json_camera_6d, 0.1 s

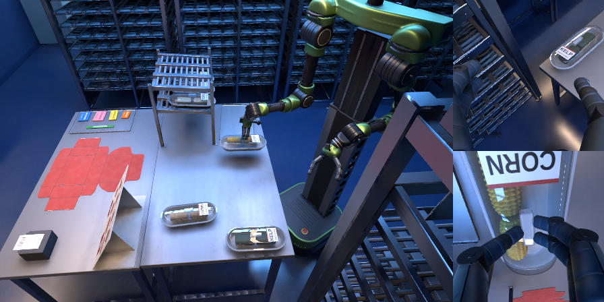R 106 -90 1718, -16 78 61, 9 63 -77, 10, tips 0 -14 144, 12 13 146, -12 13 146. L 449 109 1280, -37 90 -21, -75 -15 65, 116, tips 0 68 146, 12 -66 147, -12 -66 147. Base. Camera 1289, 0 -72 -69
{"right": {"position": [0.106, -0.090, 1.718], "rotation": [0.983, 0.068, 0.170, 0.090, 0.626, -0.775], "gripper": 0.010, "thumb": [0.000, -0.014, 0.144], "index": [0.012, 0.013, 0.146], "middle": [-0.012, 0.013, 0.146]}, "left": {"position": [0.449, 0.109, 1.280], "rotation": [-0.555, -0.398, -0.730, -0.745, -0.152, 0.649], "gripper": 0.116, "thumb": [0.000, 0.068, 0.146], "index": [0.012, -0.066, 0.147], "middle": [-0.012, -0.066, 0.147]}, "base": [0.000, 0.000, 0.000]}

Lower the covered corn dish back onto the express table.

{"right": {"position": [0.105, -0.085, 1.714], "rotation": [0.983, 0.068, 0.169, 0.091, 0.623, -0.777], "gripper": 0.000, "thumb": [0.000, 0.008, 0.133], "index": [0.012, -0.008, 0.136], "middle": [-0.012, -0.009, 0.135]}, "left": {"position": [0.449, 0.109, 1.280], "rotation": [-0.555, -0.398, -0.730, -0.745, -0.152, 0.649], "gripper": 0.116, "thumb": [0.000, 0.067, 0.146], "index": [0.012, -0.066, 0.146], "middle": [-0.012, -0.066, 0.147]}, "base": [0.000, 0.000, 0.000]}
